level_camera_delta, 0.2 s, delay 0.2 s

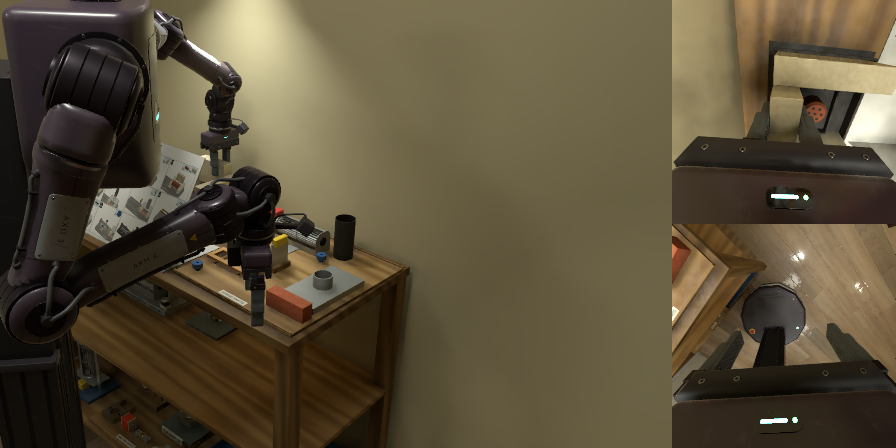R -110 589 959, 0 100 0, 21 0 -98, 110. L -306 648 1780, 0 100 -1, -61 -1 -79, 32. Base. Camera 776, 2 41 91, 100 -6 0

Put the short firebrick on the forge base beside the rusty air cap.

R500500500500500500500 L499510501500500500468 B500500500
